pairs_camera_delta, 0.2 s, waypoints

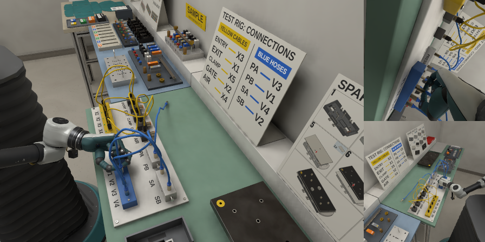R -169 136 719, 58 68 -44, 79 -35 49, 0, tips 17 37 106, 19 56 108, 7 45 62, -10 42 56, -22 41 51. Base. Camera 1480, 0 -77 -64

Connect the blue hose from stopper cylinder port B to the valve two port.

position x=-1 y=+6 z=+3 rotation rx=+0.4 ry=+0.3 rz=-0.3 grip=+1 thumb thumb_x=+4 thumb_y=+23 thumb_z=-17 index index_x=+5 index_y=-24 index_z=-19 middle middle_x=+0 middle_y=+0 middle_z=+0 ring ring_x=+0 ring_y=+0 ring_z=+0 little little_x=+1 little_y=-1 little_z=+1 | base forward=+0 left=+0 turn_left=+0.0
